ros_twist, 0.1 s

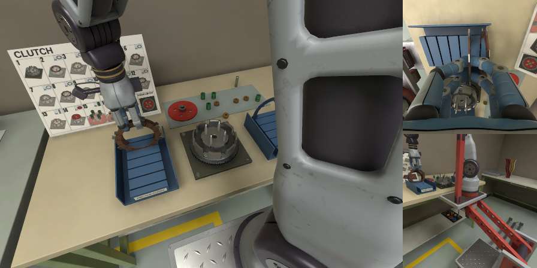R 675 235 1018, 0 0 -100, 100 0 0, 0, tips 19 -6 145, 18 6 145, -18 6 145, -18 -6 145. Base. Head -19 49. Camera 287 165 1373, 62 -21 -76, -32 -95 0

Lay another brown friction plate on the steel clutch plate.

twist: {linear: {x: 0.000, y: -0.012, z: 0.166}, angular: {x: 0.06, y: 0.44, z: -0.09}}
gripper: {position: 0.000}
thumb: {thumb_x: 0.000, thumb_y: 0.000, thumb_z: 0.000}
index: {index_x: 0.000, index_y: 0.000, index_z: 0.000}
middle: {middle_x: 0.000, middle_y: 0.000, middle_z: 0.000}
ring: {ring_x: 0.000, ring_y: 0.000, ring_z: 0.000}
cmd_vel: {linear: {x: 0.000, y: 0.000}, angular: {z: 0.00}}
head: {pan: 0.00, tilt: 0.00}
